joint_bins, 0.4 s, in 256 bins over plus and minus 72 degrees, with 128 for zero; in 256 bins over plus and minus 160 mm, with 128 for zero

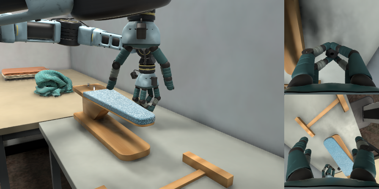R joints 99 31 -84 100 -80 99 90, 444 -77 1010, 0 0 -100, -95 33 0, 112, tips 18 -66 131, 19 66 131, -19 66 131, -19 -66 131. L joints 88 34 -98 72 -89 80 57, 572 205 851, 0 0 -100, 95 32 1, 0, tips 20 3 126, 19 -8 129, -19 -2 127, -19 9 130. Torso joints 645. Base. Camera 270 -561 1115, 34 91 -25, 94 -34 1

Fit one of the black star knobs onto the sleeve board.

128 128 128 128 128 128 128 255 128 128 128 128 128 128 128 128 128 128 128 128 139 139 132 145 132 140 151 0 128 128 128 128 128 128 128 128 128 128 128 128 128 128 128 128
